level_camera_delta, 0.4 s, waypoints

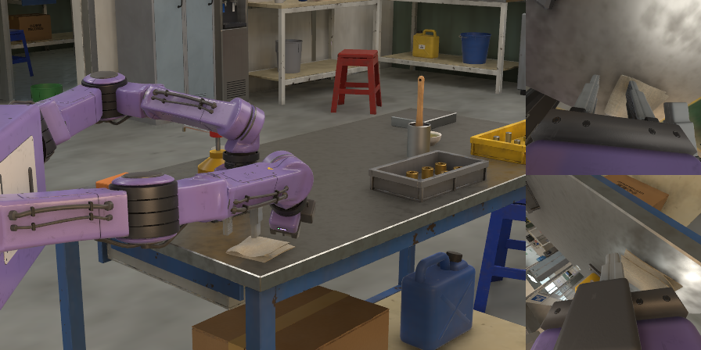R 50 542 1556, 8 69 72, -25 71 -66, 0. L -45 555 1599, -1 100 -5, 95 -1 -30, 46. Camera 1398, 0 27 96, 100 1 0

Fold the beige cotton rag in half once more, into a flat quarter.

R500500500 L517500501500512483500
